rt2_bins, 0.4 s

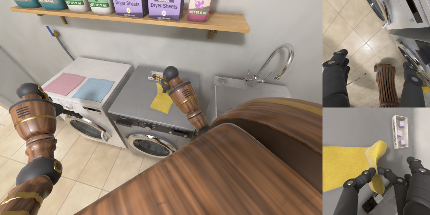R 642 -385 110, 50 -21 -84, 56 -67 49, 1, tips 0 -10 145, 23 78 145, 0 9 148, -23 78 145. L 699 236 90, 0 0 -100, 0 -100 0, 126, tips 0 76 145, 23 -74 147, 0 -74 147, -23 -74 147. Camera 116 -39 675, 54 -32 -78, -51 -86 0

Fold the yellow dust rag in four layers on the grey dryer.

0 104 157 116 97 98 127 255 128 128 128 128 128 128 128 128 128 128 128 128 128 128 128 128 128 128 0 128 128 128 128 128 128 128 128 128 128 128 128
